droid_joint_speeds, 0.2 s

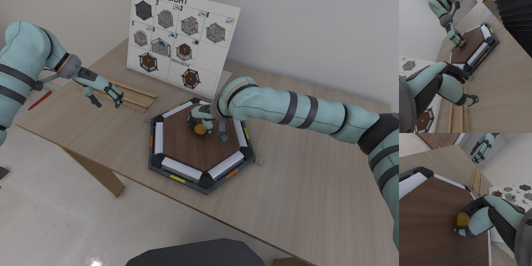R joints 61 51 -56 116 75 -73 49, 476 -67 52, 2 1 -100, 69 73 2, 30, tips 13 17 104, 18 60 106, 3 60 105. L joints 64 41 -26 67 130 -117 -29, 570 196 98, 0 0 -100, 12 99 0, 41, tips 13 -12 105, 17 -66 105, 3 -67 105. Torso joints 233. Base. Head -8 46. Camera 145 -11 497, 58 -10 -81, -14 -99 2

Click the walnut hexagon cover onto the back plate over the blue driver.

[-0.03, -0.01, -0.01, -0.03, -0.03, 0.03, -0.03, 0.82, 0.000, 0.000, 0.000, 0.000, 0.000, 0.000, 0.000, 0.000, 0.000, 0.00, 0.00, 0.00, -0.01, 0.00, 0.00, -0.01, 0.49, 0.000, 0.000, 0.000, 0.000, 0.000, 0.000, 0.000, 0.000, 0.000, 0.000, 0.000, 0.000, 0.00, 0.00, 0.00]
